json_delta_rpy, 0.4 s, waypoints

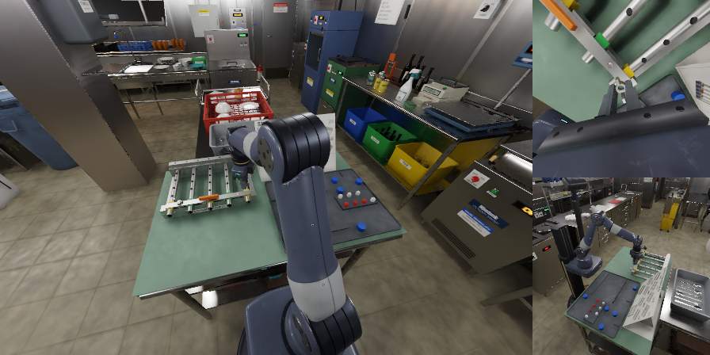R 544 111 125, 0 0 -100, 91 -41 0, 17. Base. Camera 22 136 656, 70 -16 -69, -22 -98 0

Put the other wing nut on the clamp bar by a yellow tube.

{"arm": {"position": {"x": 1.1, "y": 37.3, "z": -5.7}, "rotation": {"roll": 0.1, "pitch": 0.0, "yaw": 10.9}, "grip": 0.00}, "base": {"forward": 0.1, "left": -0.1, "turn_left": 0.0}}
